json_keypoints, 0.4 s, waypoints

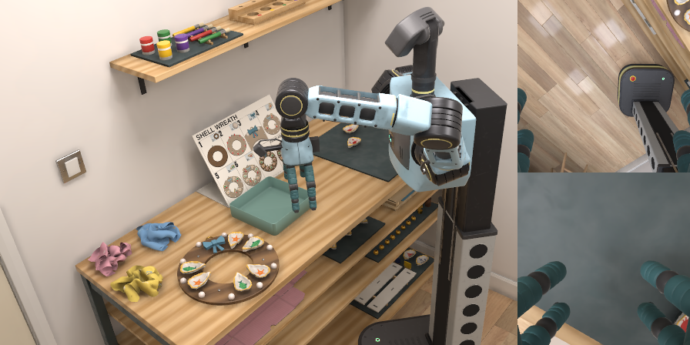R -115 -664 91, 0 0 -100, -18 -98 0, 55, tips 19 -36 131, 19 35 131, -19 36 131, -19 -36 131. L 450 355 526, 0 0 -100, 0 -100 0, 112, tips 19 66 131, 19 -66 131, -19 -66 131, -19 66 131. Base. Camera 568 1423 1242, -3 -85 -53, -99 9 -10
{"right": {"points": [-115.7, -664.2, 210.9, -108.6, -627.4, 91.0, -122.3, -700.9, 90.9], "thumb": [18.9, -35.5, 130.7], "index": [18.6, 35.5, 131.2], "middle": [-18.6, 35.5, 130.5], "ring": [-18.6, -36.0, 131.1]}, "left": {"points": [449.6, 354.8, 645.8, 449.6, 289.0, 525.8, 449.5, 420.7, 525.8], "thumb": [18.6, 66.1, 131.0], "index": [18.6, -66.1, 131.0], "middle": [-18.6, -66.1, 131.0], "ring": [-18.6, 66.1, 131.0]}, "base": [0.0, 0.0, 0.000]}

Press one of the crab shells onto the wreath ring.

{"right": {"points": [-116.8, -664.7, 210.5, -109.7, -627.9, 90.6, -123.3, -701.2, 90.5], "thumb": [18.9, -35.3, 130.6], "index": [18.6, 36.2, 131.3], "middle": [-18.6, 36.3, 130.5], "ring": [-18.6, -36.0, 131.2]}, "left": {"points": [447.9, 354.2, 646.2, 447.9, 288.5, 526.2, 447.9, 420.2, 526.3]}, "base": [-66.8, -58.3, 0.000]}
